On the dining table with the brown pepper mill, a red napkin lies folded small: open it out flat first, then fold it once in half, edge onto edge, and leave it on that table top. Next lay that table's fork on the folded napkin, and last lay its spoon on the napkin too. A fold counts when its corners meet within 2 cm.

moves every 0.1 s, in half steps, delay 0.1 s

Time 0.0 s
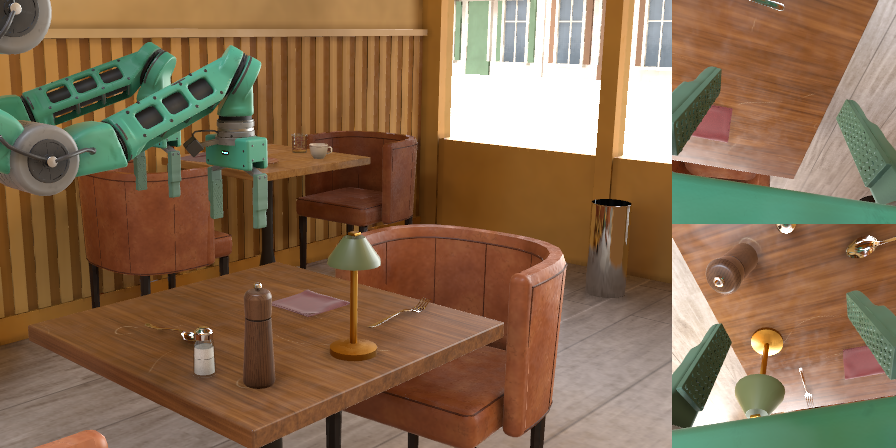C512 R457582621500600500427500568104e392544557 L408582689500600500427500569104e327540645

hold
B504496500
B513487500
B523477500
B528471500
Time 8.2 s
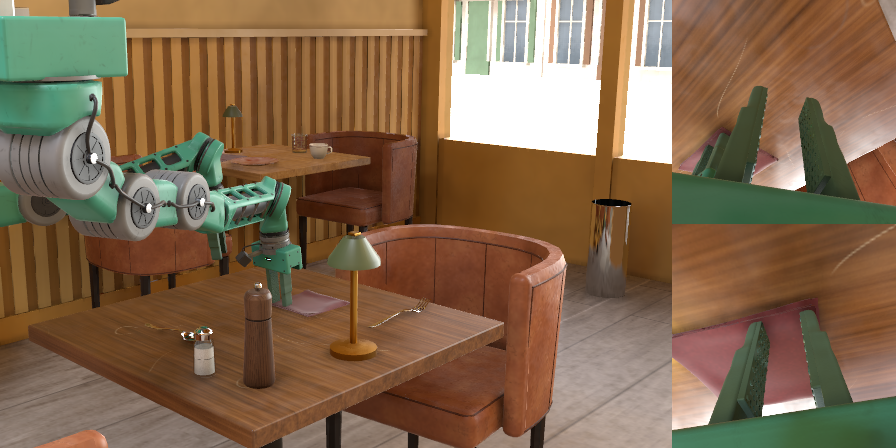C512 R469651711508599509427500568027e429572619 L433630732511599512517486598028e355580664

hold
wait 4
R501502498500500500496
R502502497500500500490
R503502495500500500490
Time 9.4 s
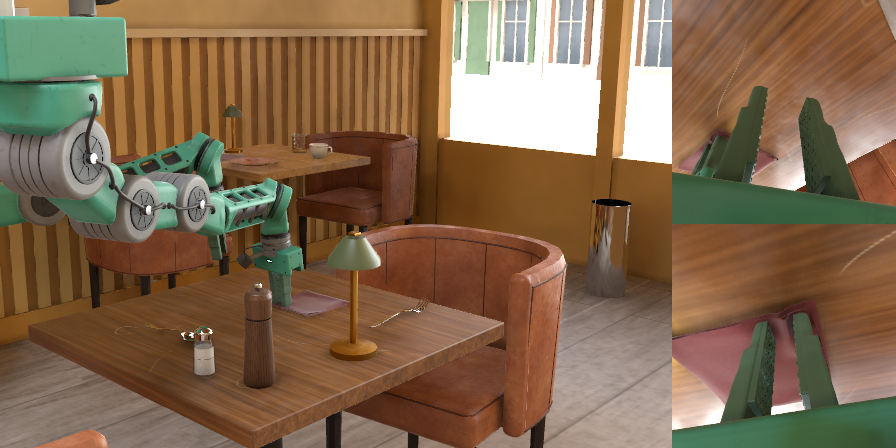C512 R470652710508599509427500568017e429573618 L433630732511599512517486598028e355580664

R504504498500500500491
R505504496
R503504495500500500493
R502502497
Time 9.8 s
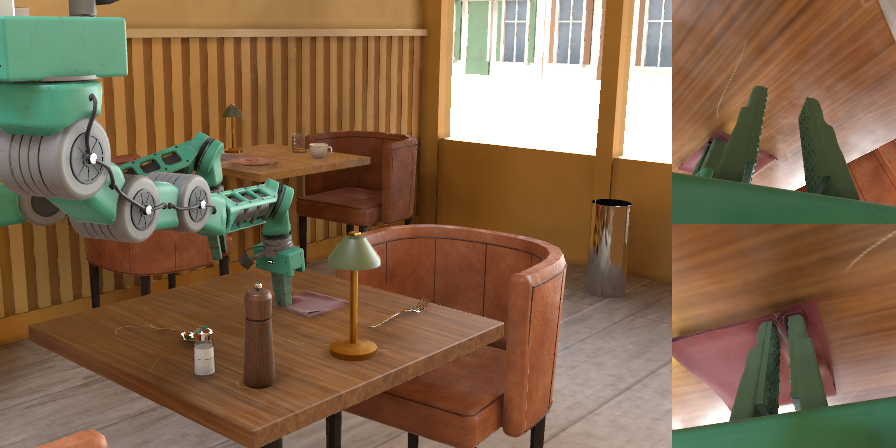C512 R471652709508599509427500568007e430573618 L433630732511599512517486598028e355580664

R502502497
hold
R501500498
R506492499
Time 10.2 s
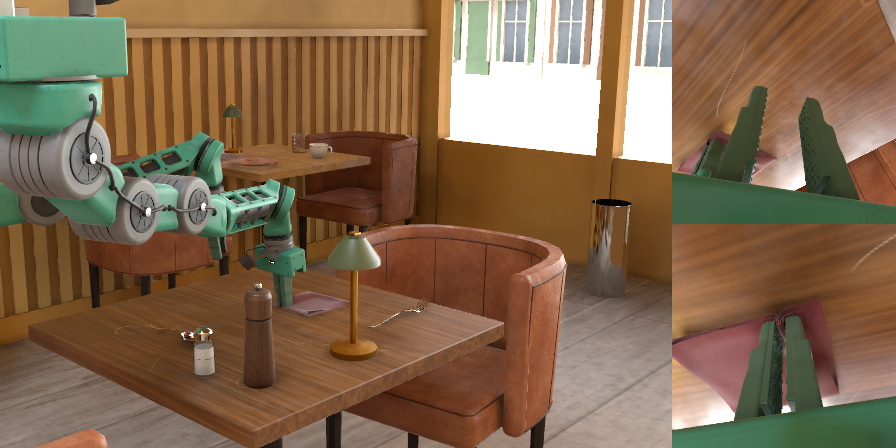C512 R472652709508599509427500568006e430574617 L433630732511599512517486598028e355580664

R508480498
R512466500
R512466500
R507476500
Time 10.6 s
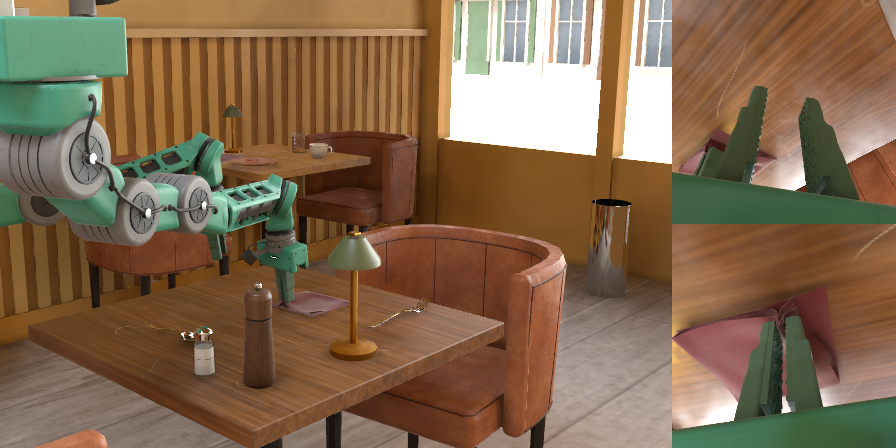C512 R473649708508599509427500568006e431573617 L433630732511599512517486598028e355580664

hold
R500500500
hold
hold
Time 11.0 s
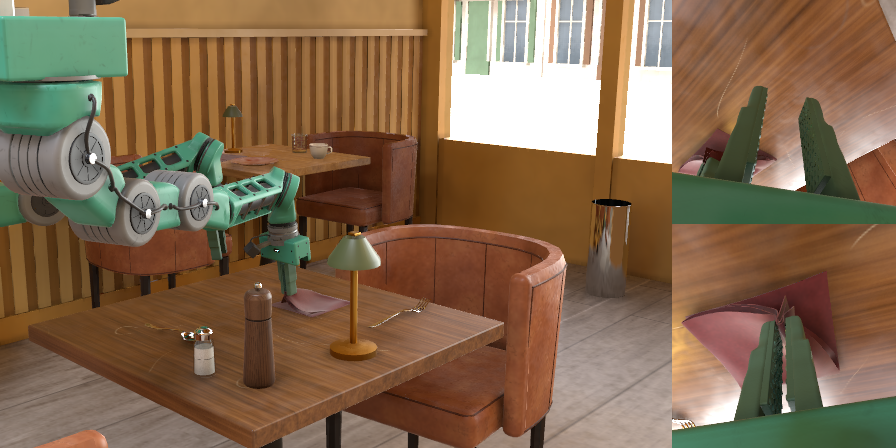C512 R474646708508599509427500568006e431572617 L433630732511599512517486598028e355580664

hold
R497502501504500505500
R493502503510500511500
R491504506515500517500
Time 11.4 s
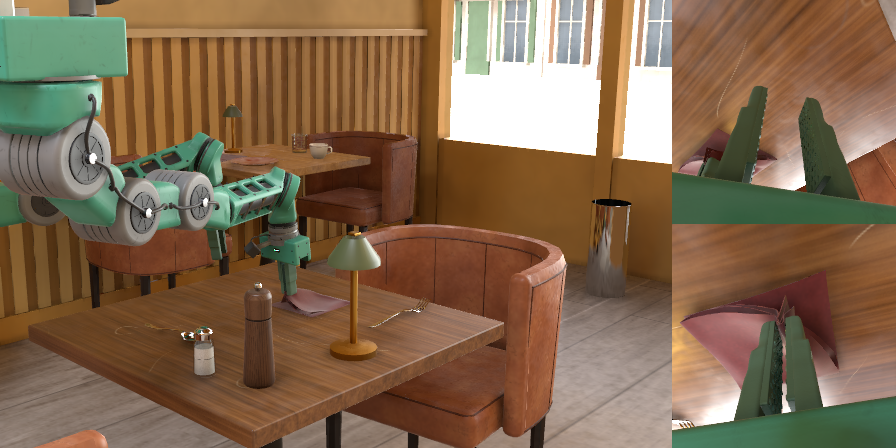C512 R474646709507599510427498568006e431572616 L433630732511599512517486598028e355580664

R487504509520498520490
R486504508521498523500
R489506507520498520500
R493512503511500509500
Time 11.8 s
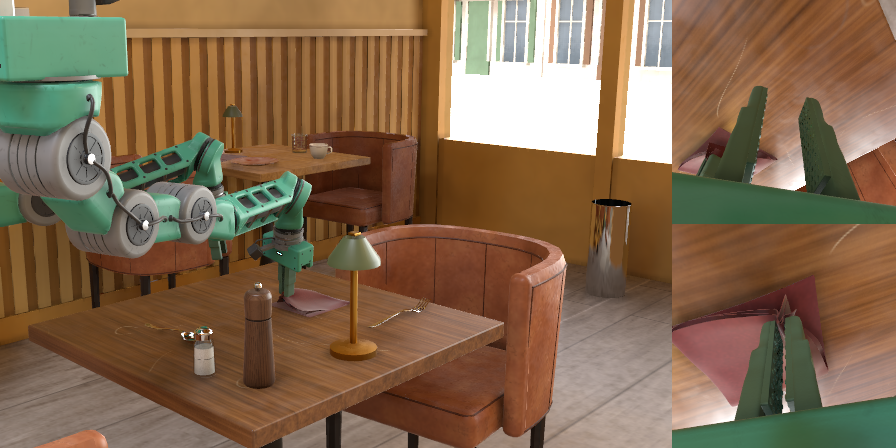C512 R471646710493597523428479566004e433577612 L433630732511599512517486598028e355580664

R497518498498500499500
R499518497489500491500
R503516495485502483500
R504512493482502479500
